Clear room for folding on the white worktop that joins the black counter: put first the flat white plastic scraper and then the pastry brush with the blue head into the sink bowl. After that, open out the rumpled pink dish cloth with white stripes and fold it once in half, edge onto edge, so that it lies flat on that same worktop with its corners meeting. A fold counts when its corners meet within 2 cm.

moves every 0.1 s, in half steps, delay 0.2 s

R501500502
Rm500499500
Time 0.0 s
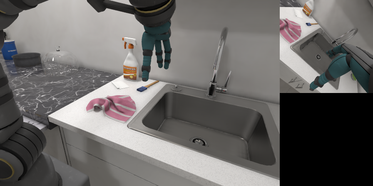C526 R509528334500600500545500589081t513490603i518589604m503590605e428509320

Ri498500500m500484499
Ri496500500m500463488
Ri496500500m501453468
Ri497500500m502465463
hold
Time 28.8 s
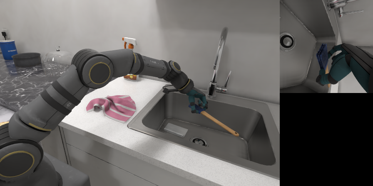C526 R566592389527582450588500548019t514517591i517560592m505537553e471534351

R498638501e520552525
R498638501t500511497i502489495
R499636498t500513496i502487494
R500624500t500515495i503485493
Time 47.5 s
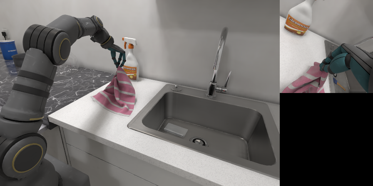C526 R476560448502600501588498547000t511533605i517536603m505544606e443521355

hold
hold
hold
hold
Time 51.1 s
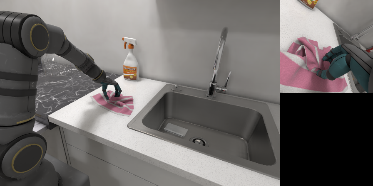C526 R468593428502600501588498547030t513518604i518560606m504561605e437513342

R502466499
R508448494
R515442485500498500500
R524450478500484500500
R531464470498466501500
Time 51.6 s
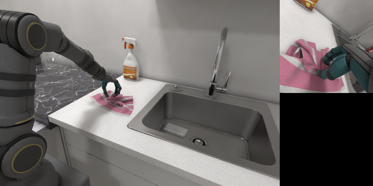C526 R468589427502600501588498547030t513518604i518560606m504561605e436512340

R542472459498452501500
R552472449498446501500
R561468440500442500500
R568464436500438500500
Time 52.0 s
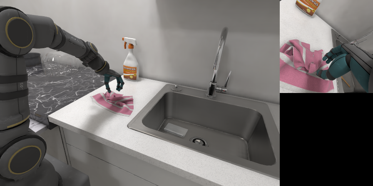C526 R473581423501600501579499561030t512518604i518560606m504561605e434510332

R568462436502436499500
R565464440502438499500
R551470452502448499500
R538478466502462499500
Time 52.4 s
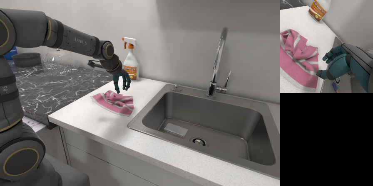C526 R484576411500600501553499585030t512518604i518560606m503561605e430509324

R520488482500478500500
R510496493500490500500
hold
hold
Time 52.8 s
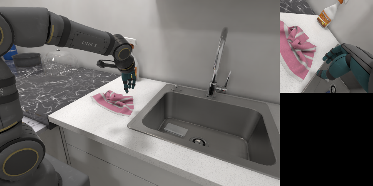C526 R491571404501600502530498595030t512518604i518560606m503561605e432509323

hold
R495506516500510500500t500504500i500496500m500497500
R488510536500522500500t500506500i500494500m500492500
R475520568498538501500i500494500m500490500
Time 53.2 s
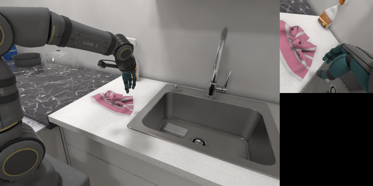C526 R491571404501600502529498596030t512518604i518560606m503561605e432509324

R467526590498550501500t500505500i500494500m500495500
R458530609500560500500t500504500m500496500
R456530617502564499500t500504500
R454530618504566498500t500502500i500497499m500499500
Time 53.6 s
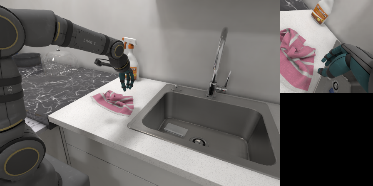C526 R487575416500600500551500586016t513524604i518553606m504552605e434509327

R457530614503566496500t501507498i500494498m500497499
R465526596503564496500t500501500i500500499m500499500
R472524579503560496500i500502500m500501500
R478534561501542497500i500503501m500501500
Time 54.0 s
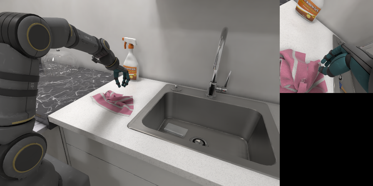C526 R479581436500600500580500560007t513529604i518548604m504550605e438513342

R482548551502524499500m500501500
R488564533
R493574517
R499566507
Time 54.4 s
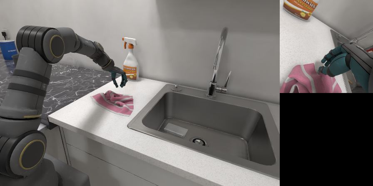C526 R475587447501600501592499540010t513528604i518551605m503551605e438521357

R499552503500500500500
R502530499
hold
hold
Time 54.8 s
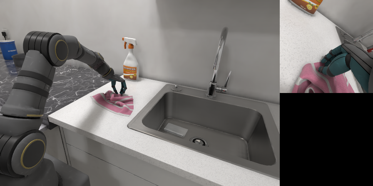C526 R475598448501600501592498539010t513528604i518551605m503551605e438524362

R503502519500484500500
R504502541500466500500
R500502568500446500500
R492502582500434500500
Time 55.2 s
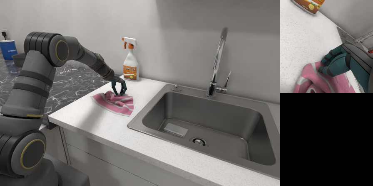C526 R475599450502600501590498544010t512528604i518551605m503551605e439525362

R482502580500430500500
R472502570500430500500
R460502558503430501500
R451502553503428501500t501500500
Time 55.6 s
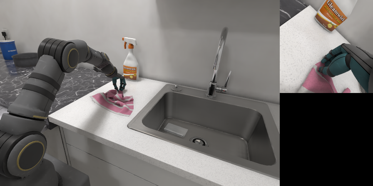C526 R473599463501600500568499574010t512528604i518550605m503551605e444530366

R441502554503426501500
R434502556500428500500
R441502550500438500500
R455502538501450502500
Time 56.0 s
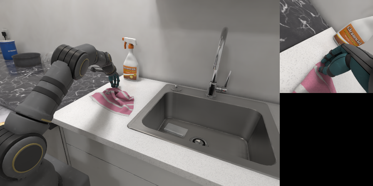C526 R464599472501600501531498595010t512528604i518550605m503551605e450535369

R474502523501470502500t502499500
R488502511501484502500i500501501
hold
Rt501500501
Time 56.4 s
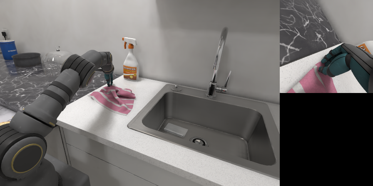C526 R457599478500600501505499600010t513528604i518550605m503551605e453544374

hold
R502500499500500500500i500502500
R502488499
R502468499t499500500
R511444492i500500499
